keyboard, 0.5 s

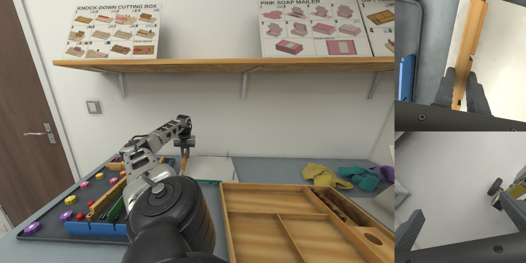R 279 194 -337, -26 88 -39, -84 0 55, 110. L -65 358 664, 1 99 14, 100 0 -7, 17. Base. Head 80 18. Camera 446, 0 31 95, 100 0 0

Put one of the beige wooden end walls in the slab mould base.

L> f19 x4
